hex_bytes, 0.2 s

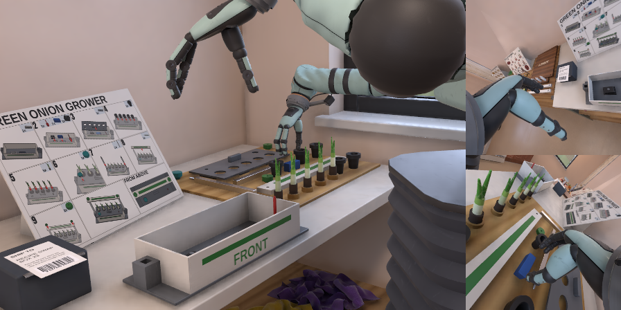R 142 353 1432, 1 100 -2, -70 -1 -71, 52, tips 13 7 105, 21 71 105, 6 71 106. L -28 86 703, 0 100 0, 100 0 4, 81, tips 13 10 103, 18 -89 104, 3 -90 105. Base. Camera 421, -1 25 97, 100 5 0

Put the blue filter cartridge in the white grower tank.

7FE7F28337F07E77E65B7800800800800800800800800800800800800800800800000800800800800800800800800800800800800
